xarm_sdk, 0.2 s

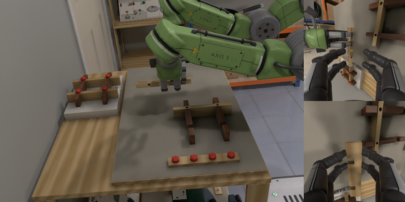R 532 -148 103, 1 27 -96, 4 96 27, 29, tips 18 -23 146, 18 22 146, -18 22 146, -18 -23 146. L 563 -29 185, 0 -71 -71, 0 71 -71, 40, tips 18 28 147, 18 -28 147, -18 -28 147, -18 28 147. Base. Camera 575 781 606, 5 -85 -53, -99 1 -11
right.set_servo_cartesian([531.8, -148.1, 103.4, 164.5, 0.1, 177.5])
right.set_gripper_position(198)
right.move_thumb(18.4, -23.2, 145.7)
right.move_index(18.4, 22.1, 146.0)
right.move_middle(-18.4, 22.3, 146.1)
right.move_ring(-18.4, -23.1, 146.0)
left.set_servo_cartesian([563.0, -29.0, 184.9, -134.9, -0.2, -180.0])
left.set_gripper_position(270)
left.move_thumb(18.3, 28.0, 146.7)
left.move_index(18.4, -28.2, 146.5)
left.move_middle(-18.4, -28.0, 146.8)
left.move_ring(-18.4, 28.0, 146.8)
base.move(0.0, 0.0, 0.0)

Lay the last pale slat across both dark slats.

right.set_servo_cartesian([521.0, -126.0, 115.3, 154.4, -0.2, 178.5])
right.set_gripper_position(100)
right.move_thumb(18.4, 1.7, 134.5)
right.move_index(18.4, -14.3, 126.7)
right.move_middle(-18.4, -16.1, 126.5)
right.move_ring(-18.4, 15.0, 126.6)
left.move_thumb(18.3, 28.1, 146.7)
left.move_ring(-18.4, 27.6, 146.8)
base.move(0.1, 0.2, 0.0)
